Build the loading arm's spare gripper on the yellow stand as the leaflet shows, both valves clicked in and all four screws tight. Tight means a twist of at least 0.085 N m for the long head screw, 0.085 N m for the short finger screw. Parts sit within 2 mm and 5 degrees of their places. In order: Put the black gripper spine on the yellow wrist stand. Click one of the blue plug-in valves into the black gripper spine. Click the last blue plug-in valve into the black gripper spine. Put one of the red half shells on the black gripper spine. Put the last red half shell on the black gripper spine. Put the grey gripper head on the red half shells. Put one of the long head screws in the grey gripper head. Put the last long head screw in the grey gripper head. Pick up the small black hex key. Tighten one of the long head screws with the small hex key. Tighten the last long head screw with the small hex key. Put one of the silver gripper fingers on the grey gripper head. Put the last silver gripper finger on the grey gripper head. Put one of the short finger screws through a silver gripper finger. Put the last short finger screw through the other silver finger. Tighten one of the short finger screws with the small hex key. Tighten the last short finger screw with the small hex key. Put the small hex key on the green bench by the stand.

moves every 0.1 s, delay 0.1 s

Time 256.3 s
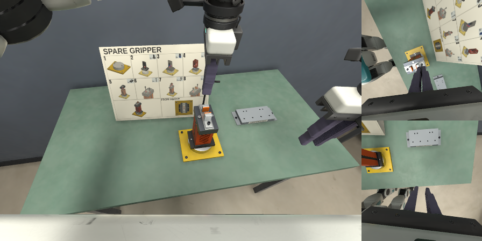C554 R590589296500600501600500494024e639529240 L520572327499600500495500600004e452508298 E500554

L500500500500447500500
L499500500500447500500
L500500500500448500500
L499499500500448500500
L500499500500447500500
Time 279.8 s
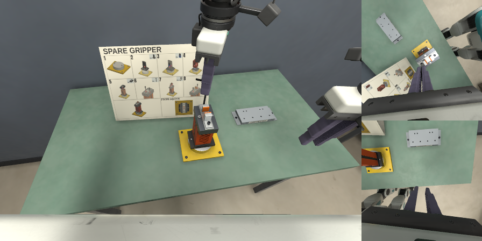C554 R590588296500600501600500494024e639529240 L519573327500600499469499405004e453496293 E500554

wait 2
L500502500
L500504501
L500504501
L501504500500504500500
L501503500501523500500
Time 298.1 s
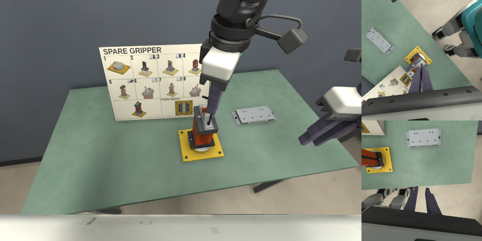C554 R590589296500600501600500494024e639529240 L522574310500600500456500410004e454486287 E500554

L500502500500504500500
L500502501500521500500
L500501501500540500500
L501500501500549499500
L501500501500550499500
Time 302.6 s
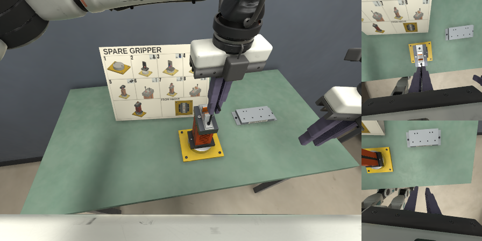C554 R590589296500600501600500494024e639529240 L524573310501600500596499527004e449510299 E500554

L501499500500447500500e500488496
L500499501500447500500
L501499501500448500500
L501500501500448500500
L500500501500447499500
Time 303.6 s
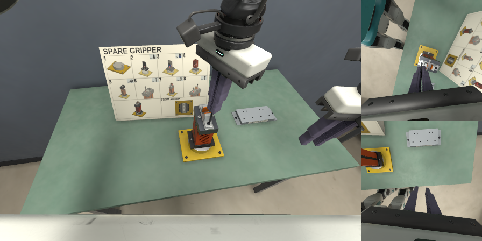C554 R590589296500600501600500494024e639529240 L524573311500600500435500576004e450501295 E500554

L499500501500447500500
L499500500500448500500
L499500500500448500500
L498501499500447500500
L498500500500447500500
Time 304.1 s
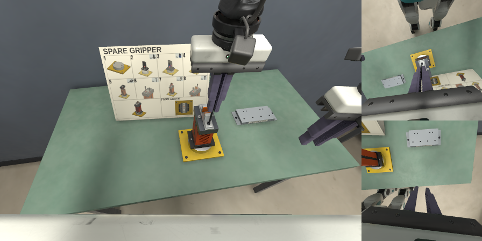C554 R590589296500600501600500494024e639529240 L523573311500600500401500487004e451494292 E500554

L499499500500447500500
L500499499499447500500
L500500498499451500500
L500500499500470500500
L500500500500490501500
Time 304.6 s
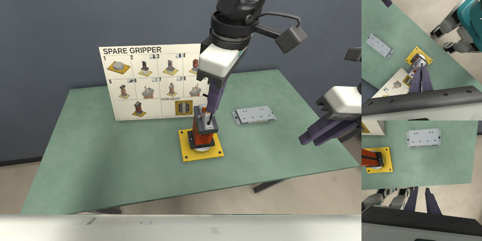C554 R590589296500600501600500494024e639529240 L522573311500600499451500413004e453487288 E500554

hold
L500500500500500500500
hold
hold
hold
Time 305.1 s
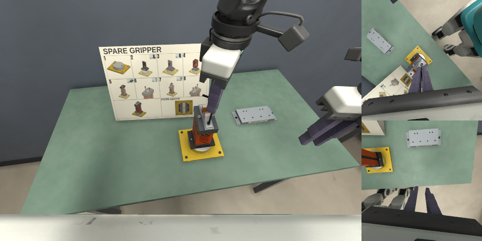C554 R590589296500600501600500494024e639529240 L522573311500600500455500411004e454487287 E500554

L499501499e500497498
L497502499
L498503499
L499503499
L500503500
L500503500500504500500
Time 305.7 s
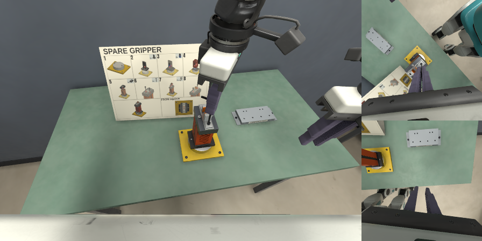C554 R590589296500600501600500494024e639529240 L522574310500600500455500411004e453486287 E500554

L500503500500523500500
L500503501500543500500
L501503501499552500500
L501502501499554500500
L502503500500555500500
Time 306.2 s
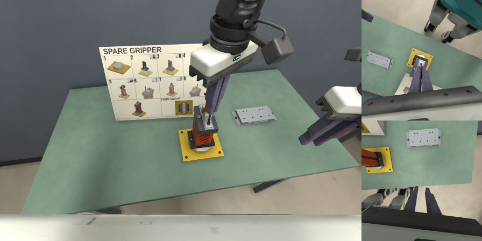C554 R590589296500600501600500494024e639529240 L522574311500600500416500446004e452490290 E500554

L502503499500555500500
L502503499499555500500
L501503499499555500500
L500502500499555500500
L500502500499555500500e498510505
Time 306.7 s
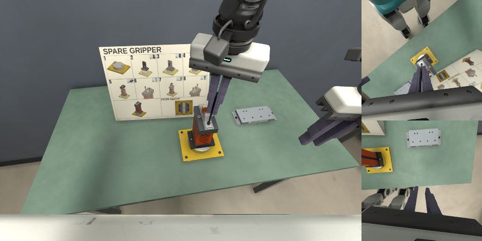C554 R590589296500600501600500494024e639529240 L523574311499600500410499544004e450498294 E500554

L500502499500555500500
L500502499500555500500
L500502499500555500500
L499502499499554500500
L499502499500554500500
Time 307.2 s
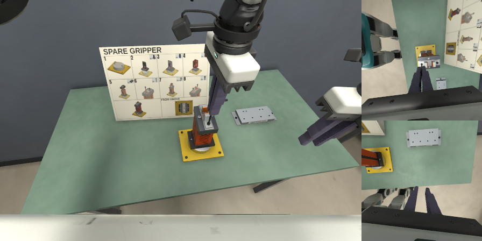C554 R590589296500600501600500494024e639529240 L523574311500600501491499600004e449504296 E500554

L499502498500555501500
L499502499500555501500
L499503499499555501500
L498503499499555500500
L498503499500555500500
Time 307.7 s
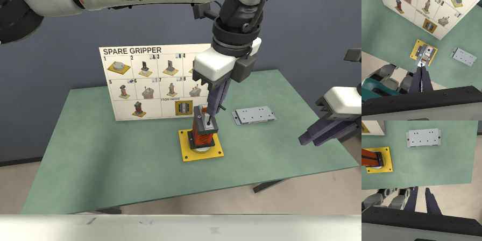C554 R590589296500600501600500494024e639529240 L523574310500600501580499560004e449509298 E500554

L498503499500554501500e498505501
L498503499499554501500
L498503500499555501500
L498503500499555501500
L498504500500555501500
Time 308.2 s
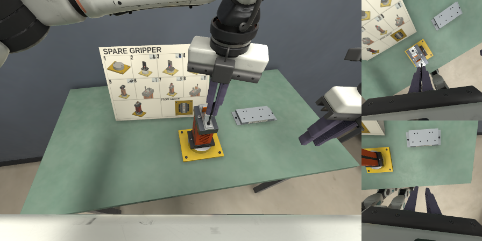C554 R590589296500600501600500494024e639529240 L523574310501600501593499463004e448512299 E500554

L498504500500551501500
L498504500499532501500
L499504500499512501500
hold
hold
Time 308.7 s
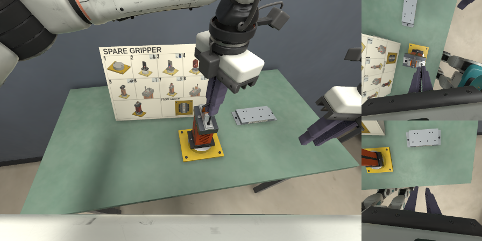C554 R590589296500600501600500494024e639529240 L522574310501600500548500412004e448515300 E500554

L499502499499497500500
L499500499499493500500
L499499499500490501500
L500498499500487501500
L500499499500472500500
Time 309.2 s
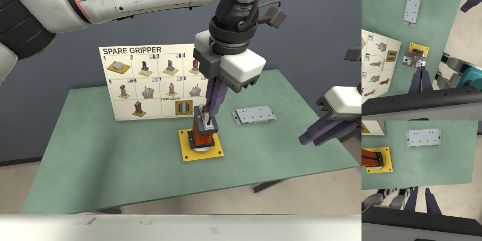C554 R590589296500600501600500494024e639529240 L522574309501600500555500417004e448515300 E500554

L500499500500456500500
L500499500500449500500
L501499500500448500500e501491498
L501499500500447500500
L501499500500447499500
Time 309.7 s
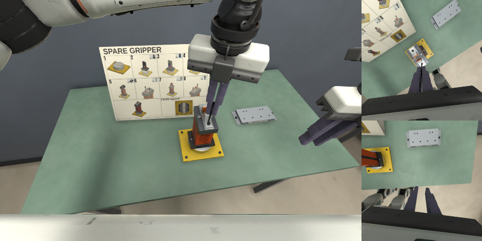C554 R590589296500600501600500494024e639529240 L522574309500600501598500478004e448512299 E500554

L502500500500447499500
L502500500499447499500
L502500501500448500500e502489496
L501500501500448500500
L501500501500447500500
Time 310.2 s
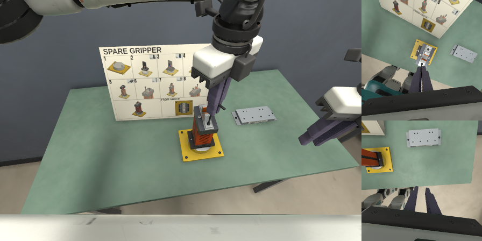C554 R590589296500600501600500494024e639529240 L523573310500600500571500570004e449507298 E500554

L500500501500447500500
L500500501500447500500
L501500501500447500500
L500499501500447500500
L499499501500448500500
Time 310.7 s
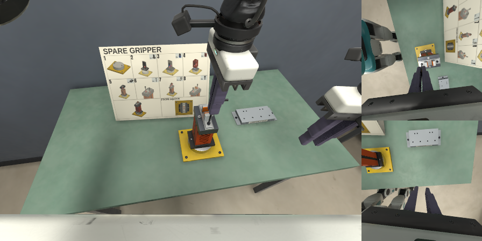C554 R590589296500600501600500494024e639529240 L523573311500600500479500598004e450503296 E500554

L499499501500448500500e501486494
L499499502500447500500
L500500501501447500500
L499501500500447500500
L498500500500447500500
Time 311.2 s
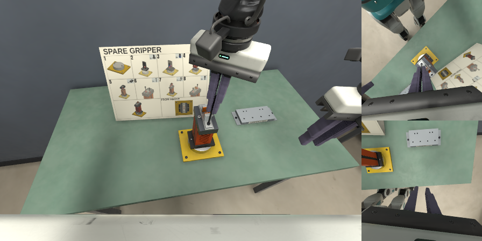C554 R590589296500600501600500494024e639529240 L523573311500600500407500536004e451496293 E500554

L498500500500447500500
L498500499500448500500
L499500499500448500500
L499500499500447500500
L499500499500451500500e507485489
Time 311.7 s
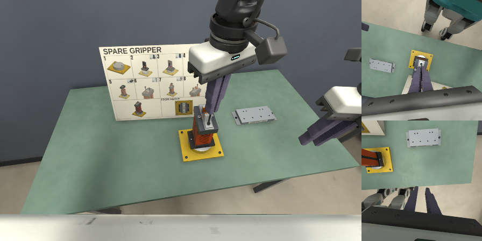C554 R590589296500600501600500494024e639529240 L522573311500600500419500441004e452490289 E500554

L499500500500469500500
L500500500
L500500500
hold
L500500500500500500500
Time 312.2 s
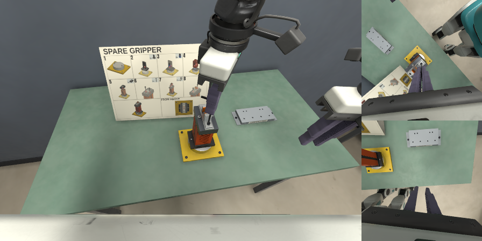C554 R590589296500600501600500494024e639529240 L522573310500600500455500411004e453486286 E500554

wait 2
L501500500
hold
L501501500
L500503501
L500503501
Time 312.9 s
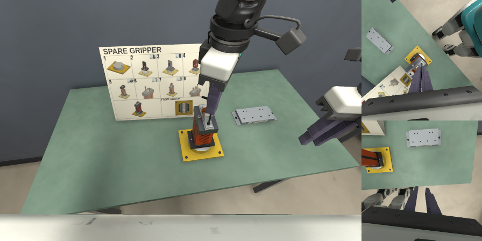C554 R590589296500600501600500494024e639529240 L522574310500600500455500411004e454486286 E500554

L500502500500504500500
L500502500500523500500
L500502501500543500500
L501502501500552500500
L501502501500554500500
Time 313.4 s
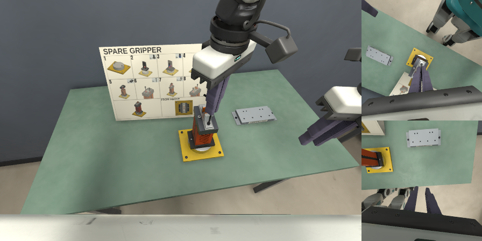C554 R590589296500600501600500494024e639529240 L522574311500600500422500438004e453489289 E500554

L501502500500555500500
L501501500500555500500
L501501500500555500500
L502501499500555500500
L502501499500555500500
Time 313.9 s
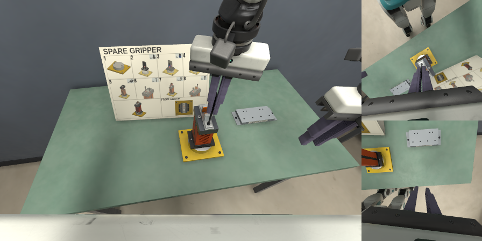C554 R590589296500600501600500494024e639529240 L523574311499600500406499534004e451496293 E500554

L502501499499555500500
L502501499499554500500e499510504
L501501499499554499500
L501501499499554499500
L501501499499554499500
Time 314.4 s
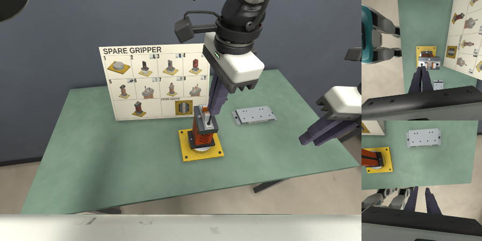C554 R590588296500600501600500494024e639529240 L524574311499600501481499598004e450502296 E500554

L501501499500554500500
L501501499500554499500
L500501499500554499500
L500501499499554499500e497508503
L500502499500554500500
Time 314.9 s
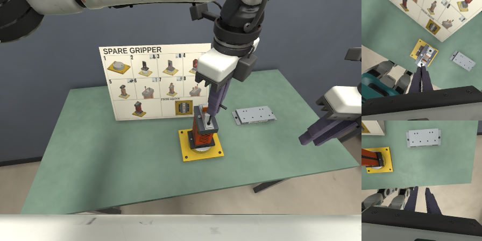C554 R590588296500600501600500494024e639529240 L524574310500600501573499568004e449508298 E500554

L500502499500554500500
L499501499500555500500
L499500500499555500500
L499500500499554500500
L499500500500554500500
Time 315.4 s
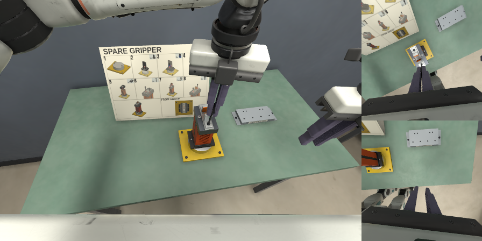C554 R590589296500600501600500494024e639529240 L523575309500600500596500472004e448512299 E500554

L499500500500554500500
L499500500500550500500
L500500500500532500500
hold
hold
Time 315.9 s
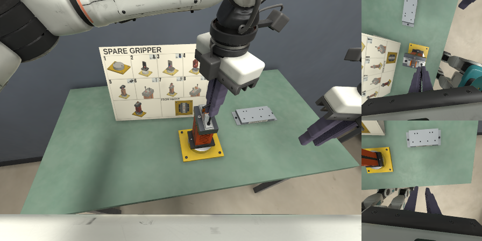C554 R590589296500600501600500494024e639529240 L522575310501600500548500412004e448516300 E500554

hold
L500498499499497500500
L500497499499493500500
L500496499500491500500e500494499
L500496500500487500500e499492498
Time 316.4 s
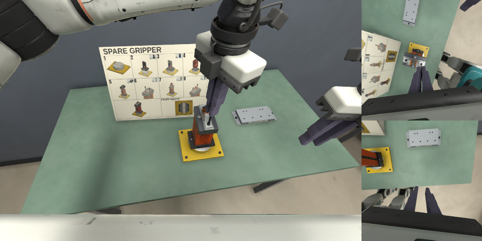C554 R590589296500600501600500494024e639529240 L522574309500600500554500416004e448515300 E500554

L500498500500472500500e500495499
L500499500500456500500
L501500499500449500500
L502501499500448500500
L502501500500447500500
